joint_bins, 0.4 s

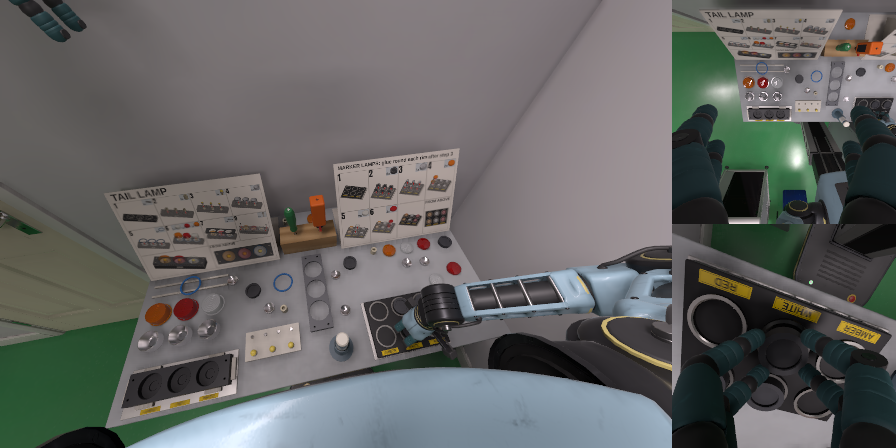R joints 45 72 -106 134 -146 64 148, 213 -238 50, 0 -1 -100, -35 94 -1, 30, tips 19 -24 131, 19 22 131, -19 21 131, -19 -22 131. L joints 148 24 -135 48 -43 115 -77, 489 285 646, 0 0 -100, 0 -100 0, 112, tips 19 66 131, 19 -66 131, -19 -66 131, -19 66 131. Torso joints 872. Base. Head -10 54. Camera 125 -14 713, 58 -11 -81, -18 -98 0

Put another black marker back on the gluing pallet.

126 126 128 124 127 126 128 34 128 128 128 128 128 128 128 128 128 128 128 128 128 128 128 128 128 128 128 255 128 128 128 128 128 128 128 128 128 128 128 128 128 128 128 128 128 128
